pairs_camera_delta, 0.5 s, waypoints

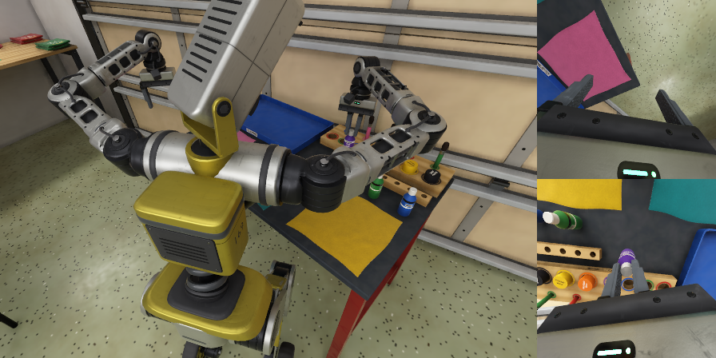R 286 -163 914, -4 83 56, -90 -28 34, 19. L -373 -278 975, 3 75 66, -100 9 -5, 110. Base. Camera 648, -3 -75 -66

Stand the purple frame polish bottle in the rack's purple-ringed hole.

R: position x=+91 y=-22 z=+30 rotation rx=+0.2 ry=+4.9 rz=+3.4 grip=-6 | L: position x=+0 y=+0 z=+0 rotation rx=+0.0 ry=+0.4 rz=+0.4 | base forward=+0 left=+0 turn_left=+0.0
